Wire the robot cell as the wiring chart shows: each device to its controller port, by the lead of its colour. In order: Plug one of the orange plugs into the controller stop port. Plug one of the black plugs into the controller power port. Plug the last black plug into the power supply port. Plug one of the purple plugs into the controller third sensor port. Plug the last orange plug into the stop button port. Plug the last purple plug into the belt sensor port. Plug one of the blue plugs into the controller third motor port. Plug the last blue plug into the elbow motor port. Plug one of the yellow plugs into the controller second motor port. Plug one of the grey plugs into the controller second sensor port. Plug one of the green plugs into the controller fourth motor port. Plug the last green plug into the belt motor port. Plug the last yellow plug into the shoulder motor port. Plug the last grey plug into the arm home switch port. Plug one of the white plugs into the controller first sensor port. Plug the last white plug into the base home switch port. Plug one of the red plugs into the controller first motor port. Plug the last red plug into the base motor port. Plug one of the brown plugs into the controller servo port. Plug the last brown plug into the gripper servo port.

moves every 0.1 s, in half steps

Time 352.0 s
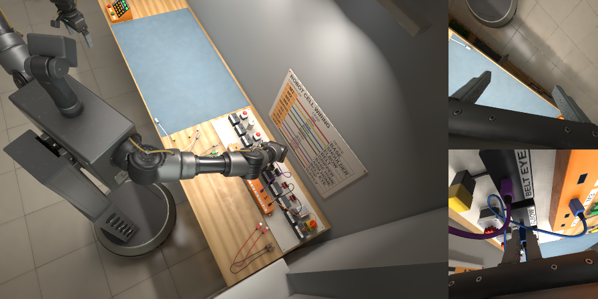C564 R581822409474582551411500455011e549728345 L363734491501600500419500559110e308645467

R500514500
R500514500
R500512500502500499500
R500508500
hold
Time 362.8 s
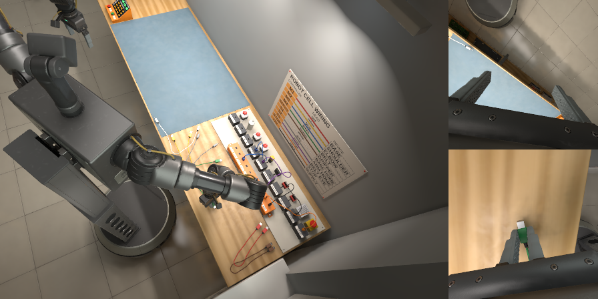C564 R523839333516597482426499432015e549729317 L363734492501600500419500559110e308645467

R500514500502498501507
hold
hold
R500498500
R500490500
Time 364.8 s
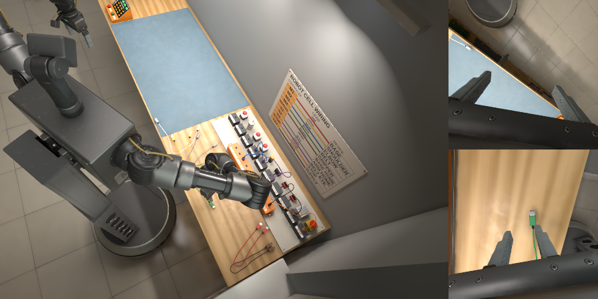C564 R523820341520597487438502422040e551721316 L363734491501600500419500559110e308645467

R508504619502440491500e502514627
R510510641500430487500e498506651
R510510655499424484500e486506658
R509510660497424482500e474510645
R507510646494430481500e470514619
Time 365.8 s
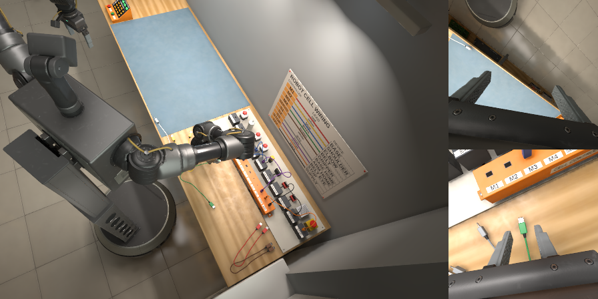C564 R526828395542590511526499404040e542728365 L363734492501600500419500559110e308645467

R500510506
R500504500502498499500
hold
hold
hold
R502508501500502500487
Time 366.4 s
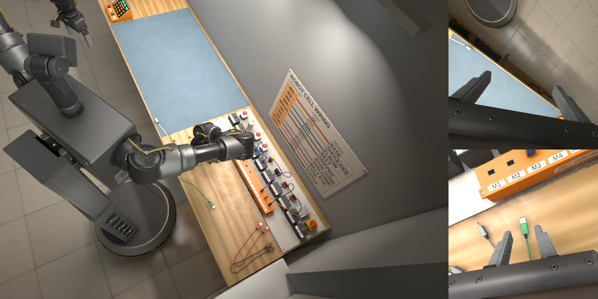C564 R526829395543590512528500404040e542729365 L363734491501600500419500559110e308645467

R505516503
R507526502
R509534502
R508538500501500502500
R507538502
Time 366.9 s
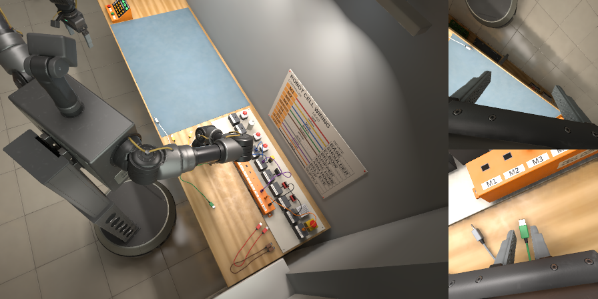C564 R528835396542590512527500404027e542733363 L363734492501600500419500559110e308645467

R502530501
R500522500
R500512500
hold
hold
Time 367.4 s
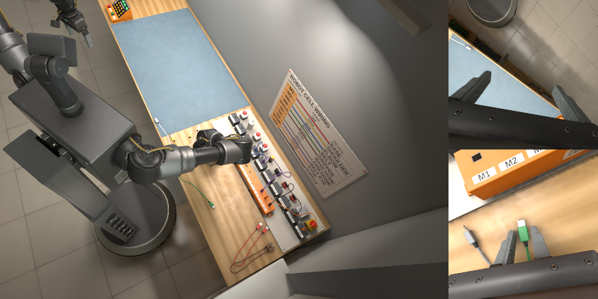C564 R529840396542590512527500404027e541736362 L363734492501600500419500559110e308645467

R500500500500500500473
hold
hold
hold
hold
hold
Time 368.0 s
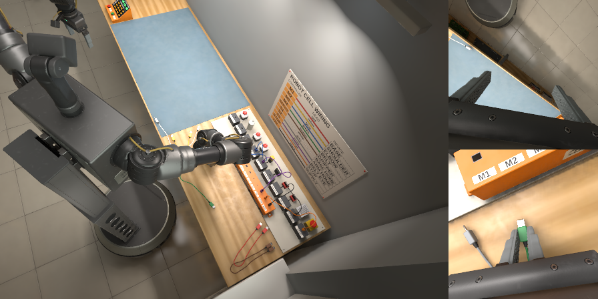C564 R529840396542590512527500404015e541736362 L363734492501600500419500559110e308645467

R500494500
R500488500
R497478503
R493470506500496500500
R486460517499486502500e504470515
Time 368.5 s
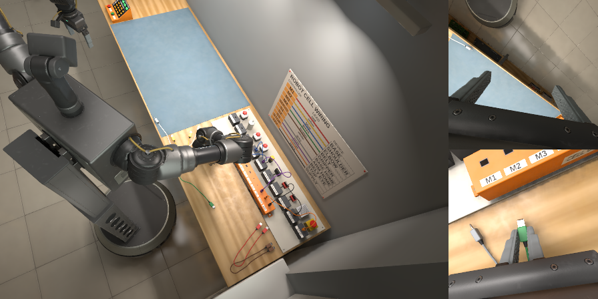C564 R528836397542590513529500404015e541734363 L363734491501600500419500559110e308645467

R476454526499474502500
R464454540497454505500
R452460551497436505500
R446472564501424502500
R443488569502420499500
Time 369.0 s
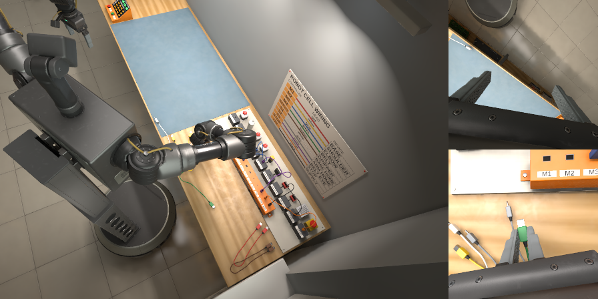C564 R519827407532591525563500422015e543726365 L363734492501600500419500559110e308645467

R444510566506430498500
R450528563506444498500e492534494
R460544549506466498500e485548498
R473548537504482499500
R484546523
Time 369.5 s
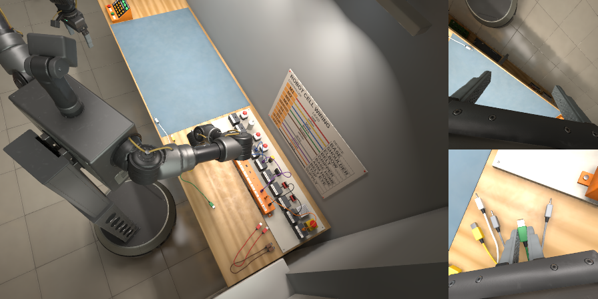C564 R508834420520590539589500454015e541732365 L363734492501600500419500559110e308645467

R489540514
R495528506
R499518502500500500510
R500508500500500500507
hold
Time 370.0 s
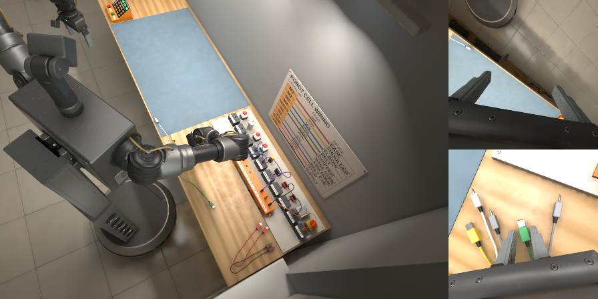C564 R507840422520590539589500454025e538737367 L363734492501600500419500559110e308645467

hold
hold
R500488500
R500476500
R500456500
R499448498
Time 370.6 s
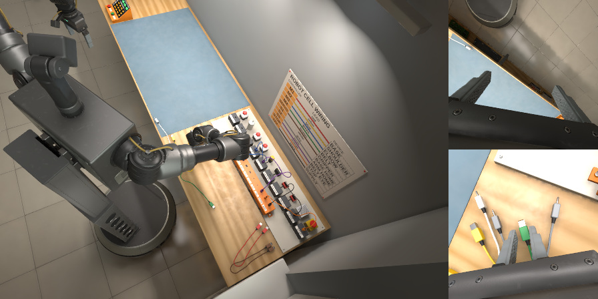C564 R507836422520590539589500454022e539735367 L363734492501600500419500559110e308645467

R500446500
R500458500
R500476500
hold
hold
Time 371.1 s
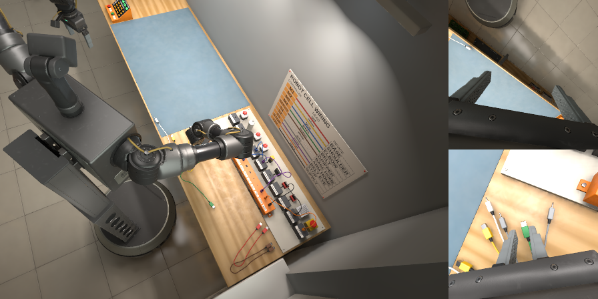C564 R507827421520590539589500454022e541730367 L363734492501600500419500559110e308645467

hold
R500488500500500500518
R500476500501502502500
R494460502504510507500e507474502
R487458500506518513500
R477468500511532524500
